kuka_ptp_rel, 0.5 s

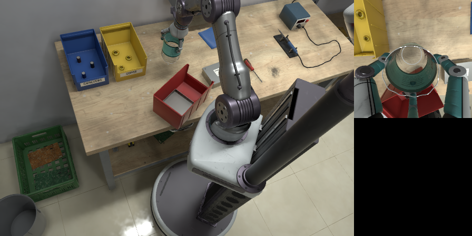R joints 47 46 92 28 121, 380 -343 199, 17 -18 -97, -97 -22 -13, 80, tips 0 -50 123, 39 22 123, -39 22 123. Torso joints 730. Camera 144 508 1052, 8 -51 -86, -92 -37 13

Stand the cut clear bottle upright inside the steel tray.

PTP_REL {A1 -0.05, A2 -2.84, A3 -0.59, A4 3.42, A5 0.05}
GRIP(65.0)
SET_middle({middle_x -0.9, middle_y -0.6, middle_z -0.4})
